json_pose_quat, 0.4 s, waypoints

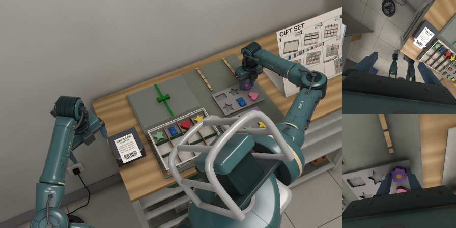R 411 -577 898, 0 0 -100, -34 -94 0, 41. L 477 158 1189, 0 0 -100, 0 -100 0, 110. Base. Camera -156 323 2147, 46 -36 -81, -69 -72 -7
{"right": {"position": [0.411, -0.577, 0.898], "rotation": [0.001, -0.985, 0.174, 0.000], "gripper": 0.041}, "left": {"position": [0.477, 0.158, 1.189], "rotation": [0.000, 1.000, 0.001, 0.000], "gripper": 0.110}, "base": [0.000, 0.000, 0.000]}

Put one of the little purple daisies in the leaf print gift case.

{"right": {"position": [0.412, -0.572, 0.924], "rotation": [0.001, -0.984, 0.178, 0.000], "gripper": 0.034}}
